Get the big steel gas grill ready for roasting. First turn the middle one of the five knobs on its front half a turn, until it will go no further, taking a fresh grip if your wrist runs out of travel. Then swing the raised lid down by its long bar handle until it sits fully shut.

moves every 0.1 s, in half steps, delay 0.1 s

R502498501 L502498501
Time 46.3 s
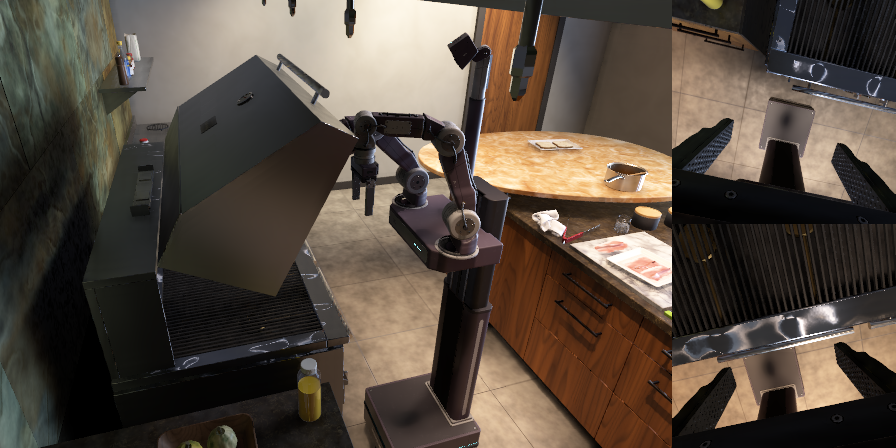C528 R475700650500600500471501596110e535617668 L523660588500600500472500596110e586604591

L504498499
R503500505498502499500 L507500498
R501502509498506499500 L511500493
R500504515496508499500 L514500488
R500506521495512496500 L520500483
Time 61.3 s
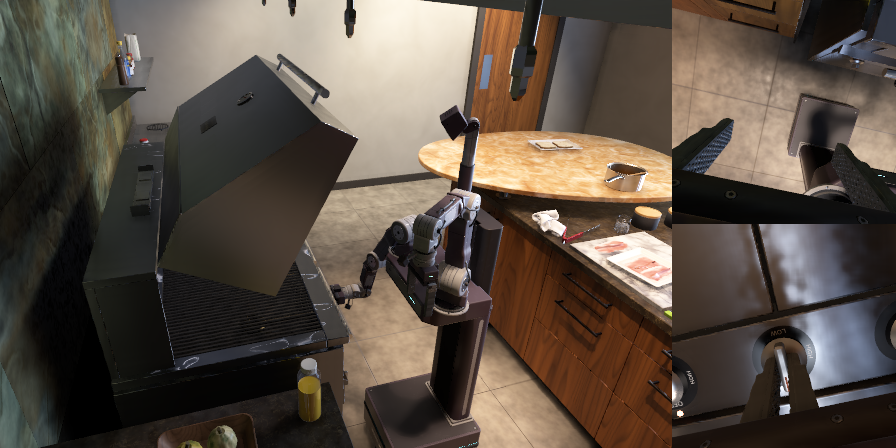C528 R474849715404500472528500404011e554790715 L567722542500600499472500596110e606660592

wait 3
R503498499508500502500
R503498499515500505500
R503498499527500508500
R501498498534500511500
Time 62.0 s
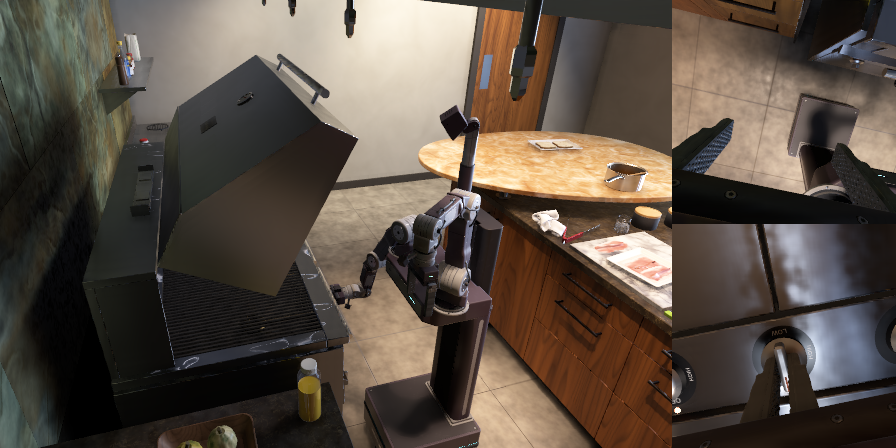C528 R474849715404500472528505404011e554790715 L567722542500600499471500596110e606660592

R501498498541500511500
R501498498546500512500
R500498500550500515500
R500498500553500517500
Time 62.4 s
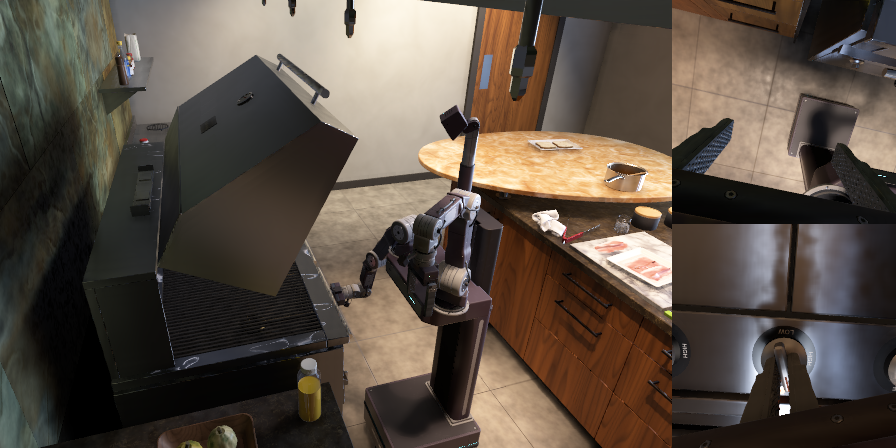C528 R474849715404500472526538411011e553790715 L567722543500600499472501596110e606660592

R500498500555500517500
R501498498555500517500
R501498498555500517500
R501498498555500517500
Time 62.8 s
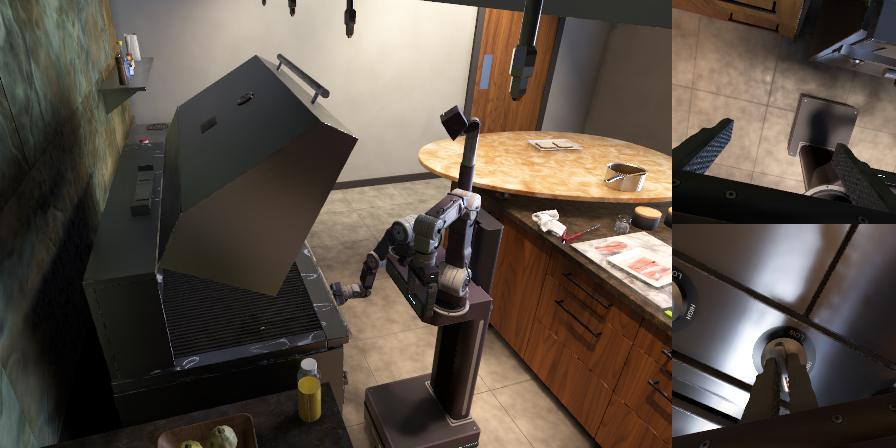C528 R474849715404500472520569430011e554790715 L567722542500600499471500596110e606660592

R501498498555500517500
R501500498555500517500
R501500498555500517500
R501498498555500517500
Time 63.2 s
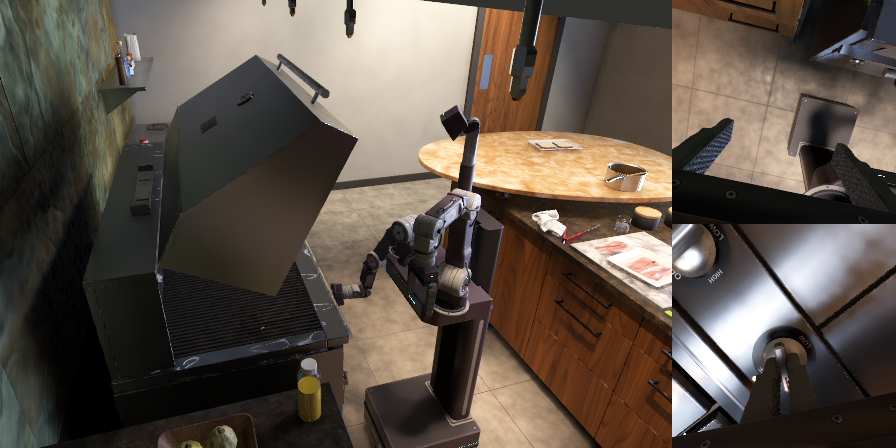C528 R474849715404499472510592463011e554790715 L567722542500600499472500596110e606660592

R500498500556500515500
R500498500556500515500
R500498500555500517500
R501498498555500517500
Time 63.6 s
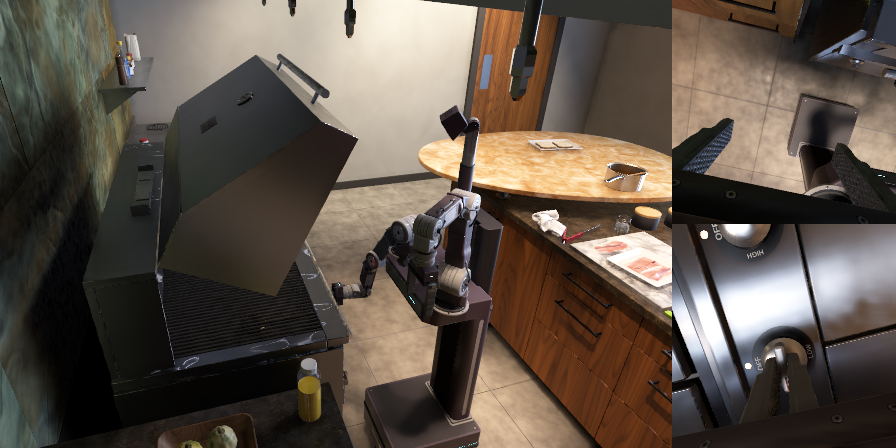C528 R474849715404499471497600507011e553790715 L567722542500600499471500596110e606660592

R501500498555500517500 L501500498
R501500498555500517500
R501500498556500515500
R501500498554500515500
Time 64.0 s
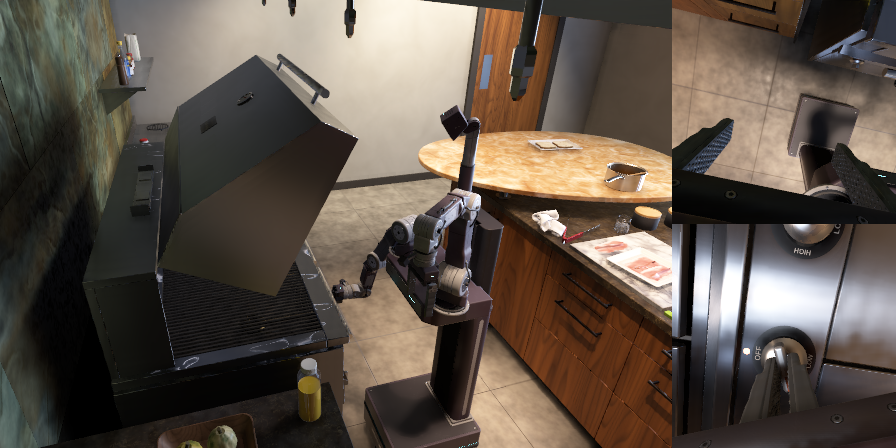C528 R474849715404499471487590541011e554791714 L567722542500600499471500596110e606660592

R501500498552500516500
R501498498552500516500
R500500500550500514500
R500500500546500512500
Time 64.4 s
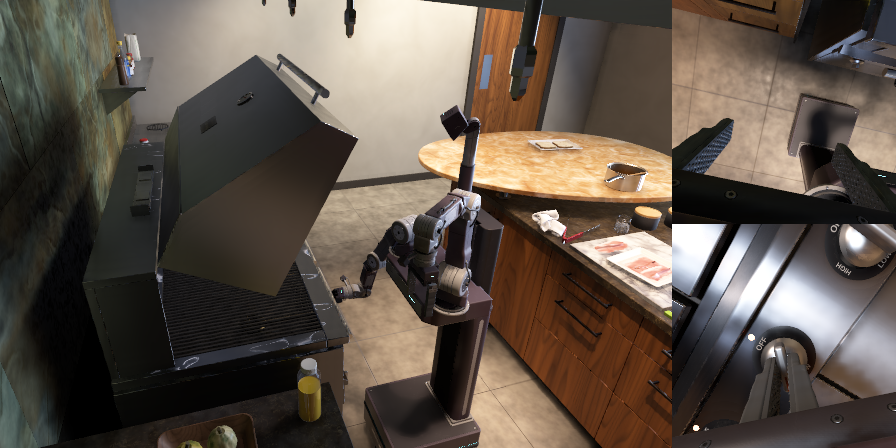C528 R474849715404499471478566572011e554791715 L567722542500600499472500596110e606660592

R500500500543500511500
R500500500539500510500
R500500500536500511500
R501500498532500510500
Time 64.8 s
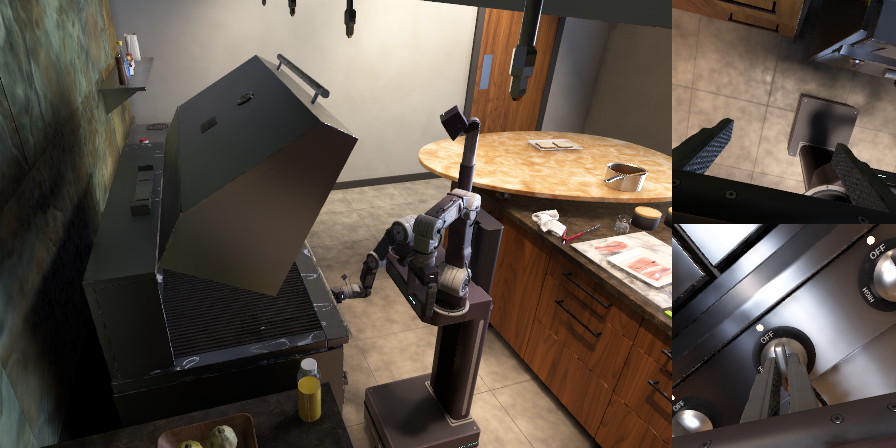C528 R474849715404500471473539588011e554790715 L567722542500600499471500596110e606660592

R501500498529500507500
R501500498525500506500
R500500500521500507500
R500500500519500506500
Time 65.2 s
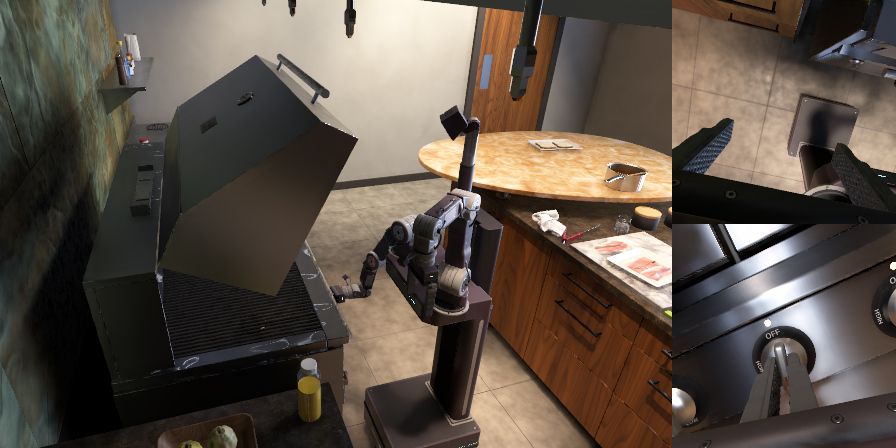C528 R474849715404500471471515595011e554790715 L567722543500600499472500596110e606660592

R500500500517500505500
R500500500513500504500
R500500500511500504500
R500500500511500504500
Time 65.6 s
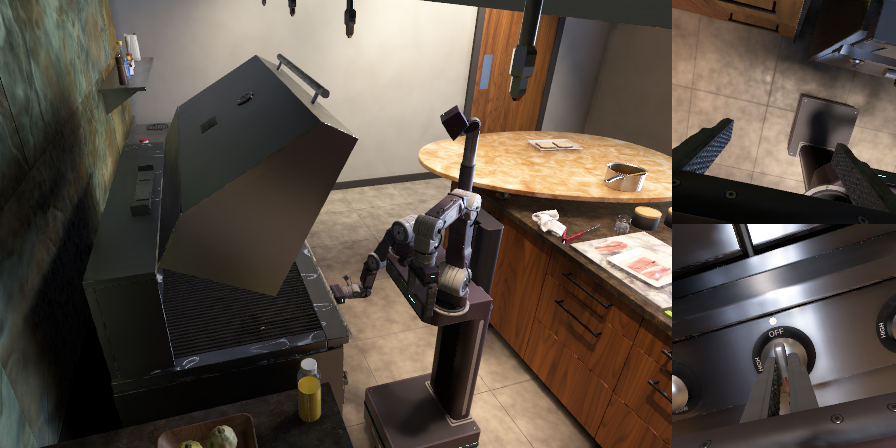C528 R474849715404500471471504596011e554791714 L567722542500600500471500596110e606660592

R500500500511500504500
R501500498510500503500
R500500500500500500500
hold
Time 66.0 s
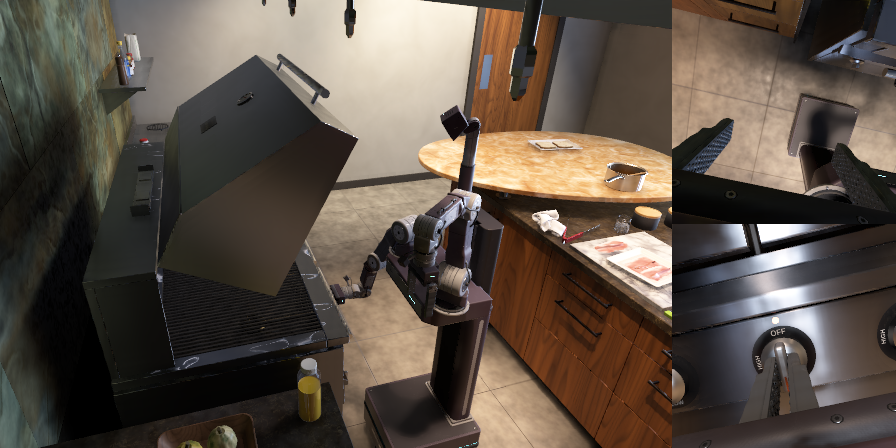C528 R474849715404500471471498596011e554791714 L567722542500600499472500596110e606660592

hold
hold
hold
R500500500500500500514
R500500500500500500511
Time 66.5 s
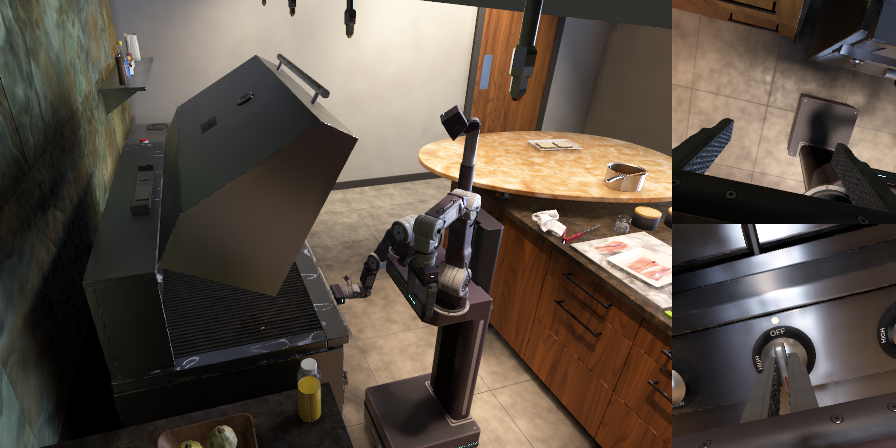C528 R474849715404499471471500596011e554791714 L567722542500600499472500596110e606660592

hold
hold
R500498500502500501508
hold
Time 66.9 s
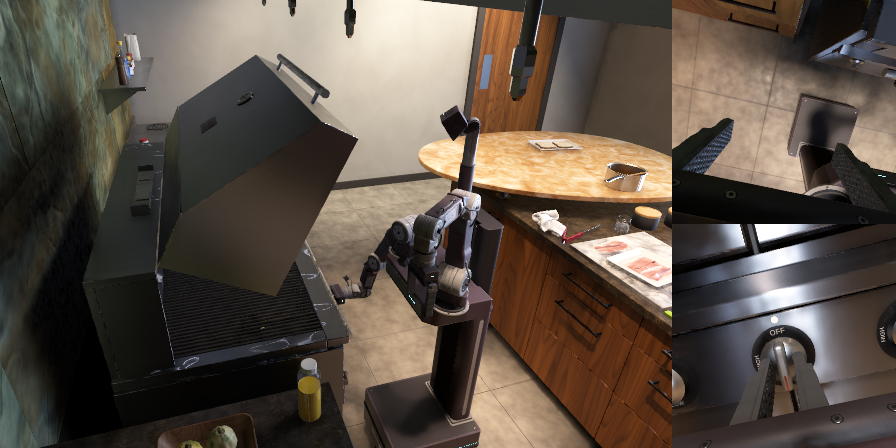C528 R474849715404500471471500596022e555791714 L567722542500600499472500596110e606660592

R501498498500500500500
hold
R500498500500500500507
R504498501
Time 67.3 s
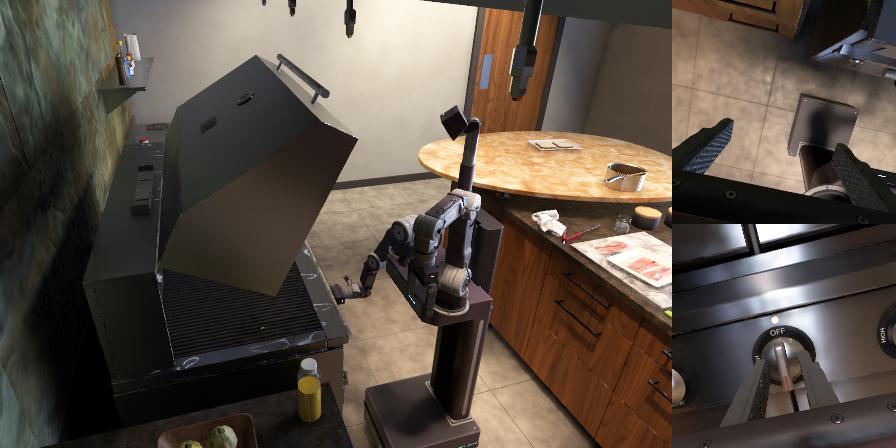C528 R474849715404500471471499596040e554791714 L567722542500600499472500596110e606660592

R508498502500500500506
R515500505
R525500508500500500507
R533498508
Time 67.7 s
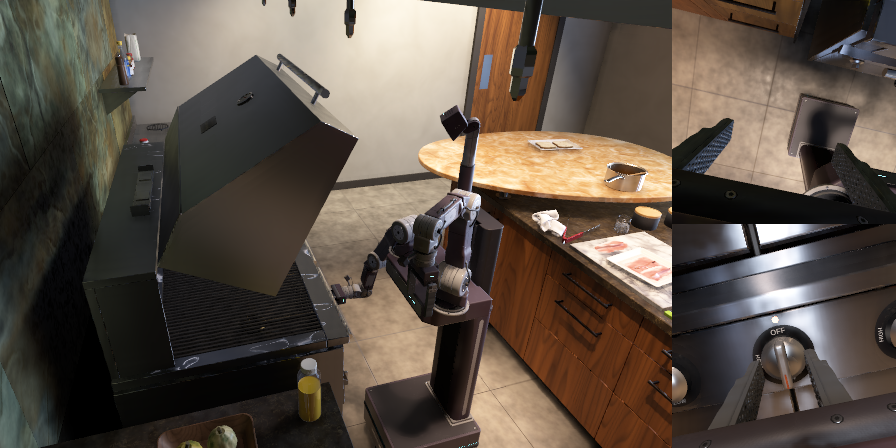C528 R475849716404500471471499596046e555791715 L567722542500600499472500596110e606660592

R535496509
R531498508
R527498506
R518498503
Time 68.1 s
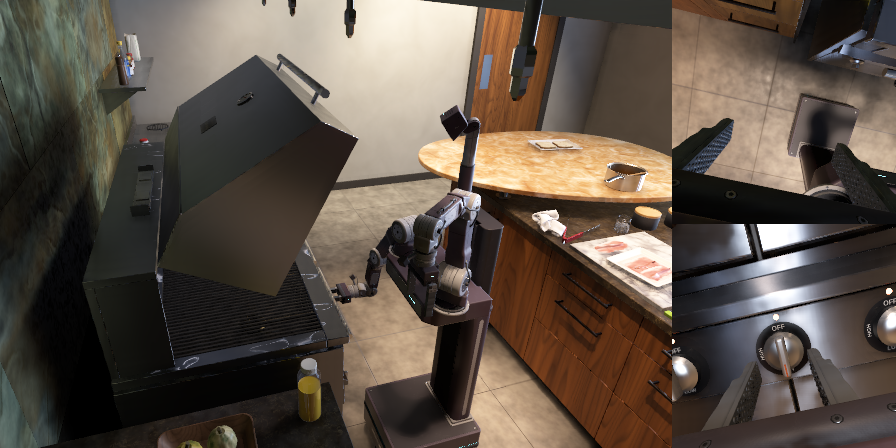C528 R482849718404500471471499596053e557789720 L567722542500600499471500596110e606660592

R508498500500500500505
hold
hold
R498500499500500500497
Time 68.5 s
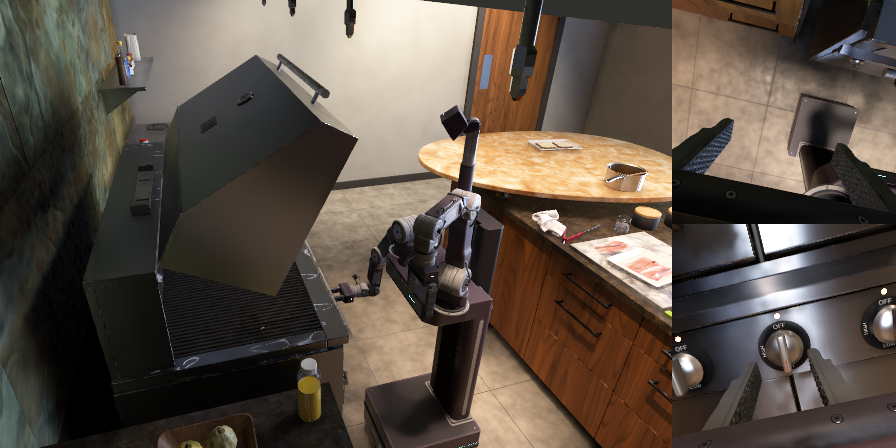C528 R485849718404500471471500596058e558788721 L567722542500600499472500596110e606660592

hold
hold
R504494501494500498500
R506490502489500496500
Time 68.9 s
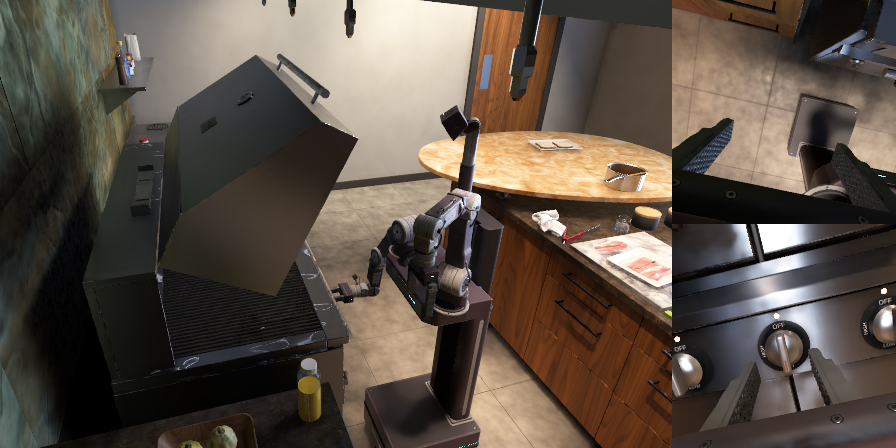C528 R484849718404500471471500596055e559789720 L567722542500600499472500596110e606660592

R510482503481500494500
R514474502475498492500
R515462505471498491500
R515452505469500492500
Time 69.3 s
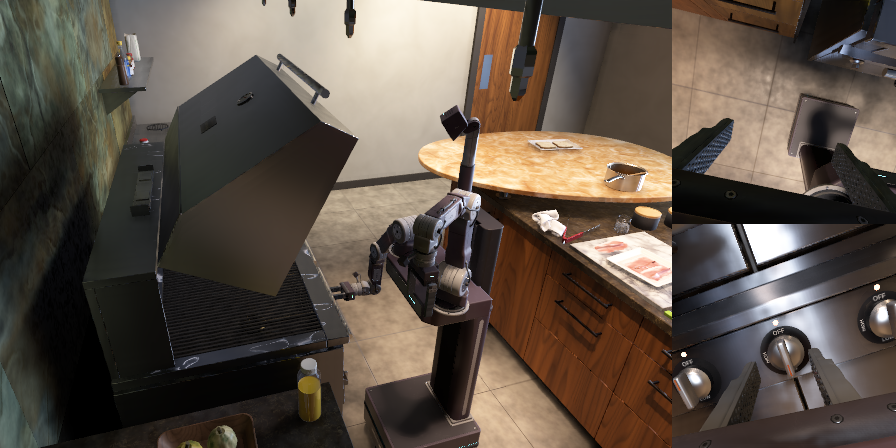C528 R487846719404500471471513595055e557784726 L567722542500600499472500596110e606660592

R517440505467500492500
R517430505465498491500
R515420507465498491500
R510412507465498491500
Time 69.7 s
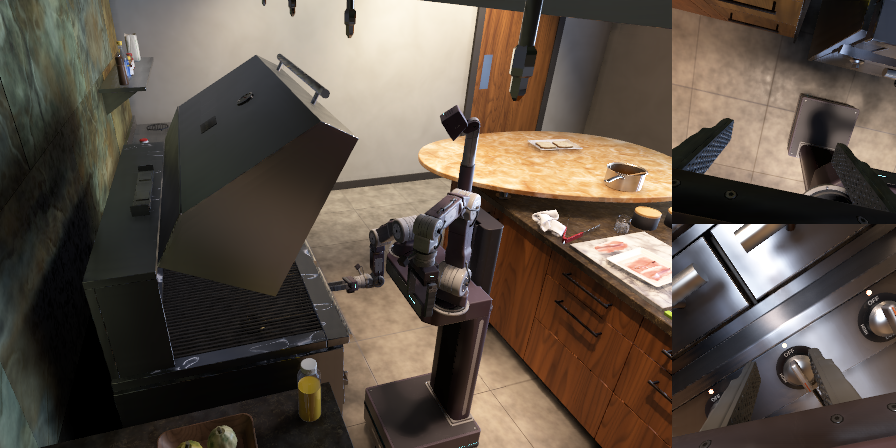C528 R490832721404500472474540588055e556767740 L567722542500600499471500596110e606660592

R506406508465498491500
R502400507465498491500
R500396508465498491500
R497396510467498492500
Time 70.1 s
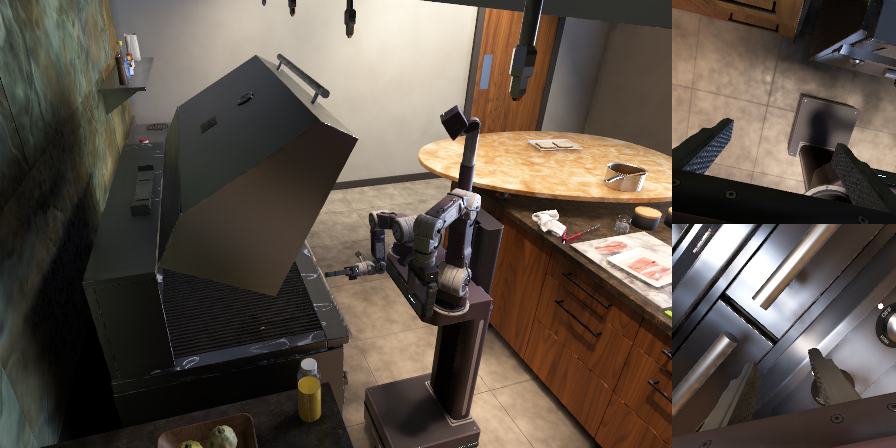C528 R492815722404500472478560577055e555752746 L567722542500600499472501596110e606660592

R497396510466498494500
R497396510464498493500
R497394510465498491500
R497394510467498492500
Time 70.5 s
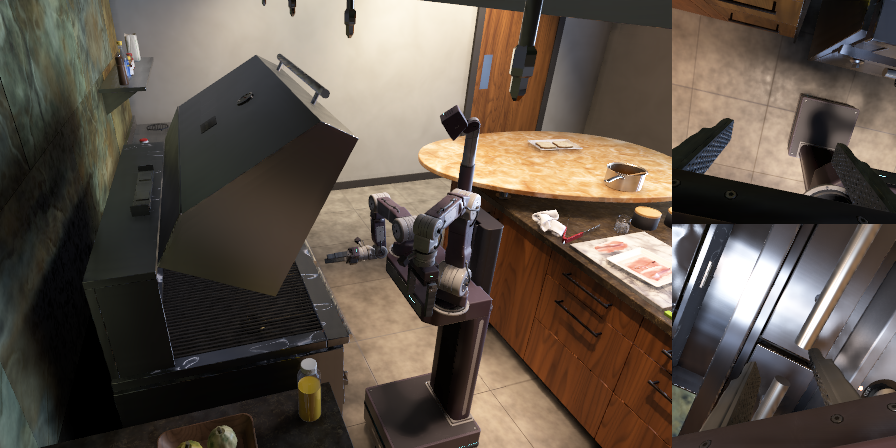C528 R491794725404500472482578560055e555731749 L567722542500600499472501596110e606660592

R496394507468500494500
R496394507470500495500
R496396507471498493500
R496398505471498493500
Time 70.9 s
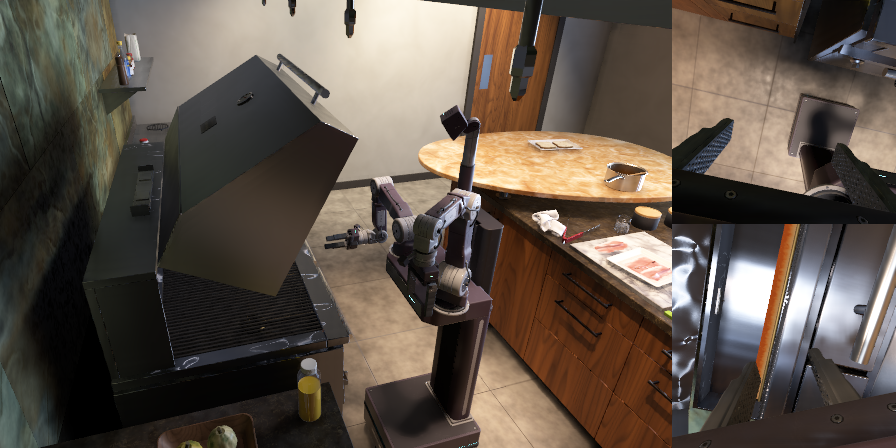C528 R491773726404500472488591540055e556709746 L567722542500600499472501596110e606660592

R497396503472500496500
R499396502474500496500
R499396502476498495500
R499396502478498495500
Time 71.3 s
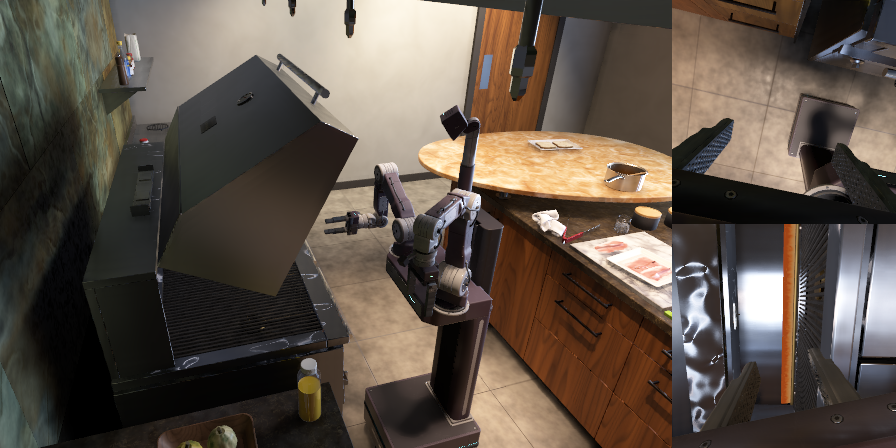C528 R490752728404500472494597522055e559689736 L567722542500600499471501596110e606660592

R501396498482500497500
R501396496484500497500
R500394494486500498500
R500394494489500496500
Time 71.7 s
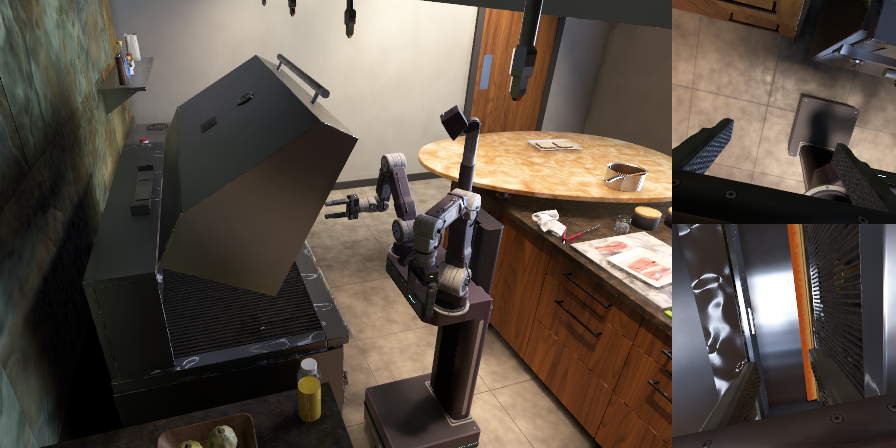C528 R490728727404500471498600507055e566670716 L567722542500600499471501596110e606660592

R500394492490500497500
R501394490494500498500
R502396488498500499500
R502396486501500498500
